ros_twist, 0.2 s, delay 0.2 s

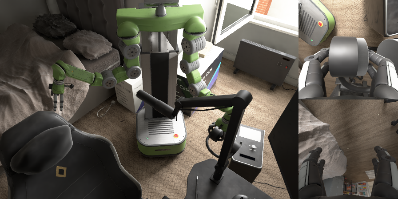R 257 -688 891, 14 -37 -92, 93 36 0, 126, tips 18 -74 147, 18 74 147, -18 74 147, -18 -74 147. L 419 338 648, -2 -23 -97, 73 67 -17, 59, tips 19 38 146, 18 -37 146, -18 -37 146, -18 38 146. Camera 1249 -104 1879, -70 1 -72, 5 100 -4

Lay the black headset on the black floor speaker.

right_twist: {linear: {x: 0.000, y: 0.000, z: 0.000}, angular: {x: 0.00, y: 0.00, z: 0.00}}
right_gripper: {position: 0.126}
right_thumb: {thumb_x: 0.000, thumb_y: 0.000, thumb_z: 0.000}
right_index: {index_x: 0.000, index_y: 0.000, index_z: 0.000}
right_middle: {middle_x: 0.000, middle_y: 0.000, middle_z: 0.000}
right_ring: {ring_x: 0.000, ring_y: 0.000, ring_z: 0.000}
left_twist: {linear: {x: -0.075, y: 0.206, z: -0.034}, angular: {x: 0.29, y: 0.13, z: 0.40}}
left_gripper: {position: 0.045}
left_thumb: {thumb_x: 0.000, thumb_y: 0.000, thumb_z: 0.000}
left_index: {index_x: 0.000, index_y: 0.000, index_z: 0.000}
left_middle: {middle_x: 0.000, middle_y: 0.000, middle_z: 0.000}
left_ring: {ring_x: 0.000, ring_y: 0.000, ring_z: 0.000}
